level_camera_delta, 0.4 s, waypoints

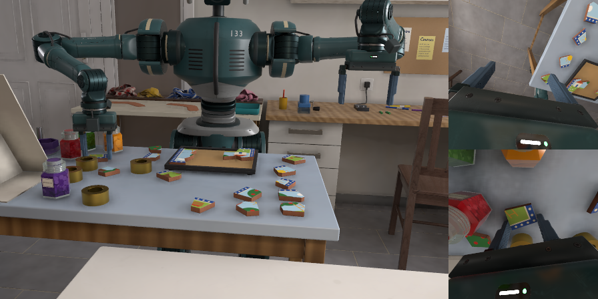R -353 323 1084, 0 100 0, 99 0 13, 56. L 358 141 997, 0 100 0, -100 0 3, 110. Base. Camera 343, 0 27 96, 100 -2 0

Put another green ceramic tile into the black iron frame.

R505484501500508500494 L500500500 B500500500
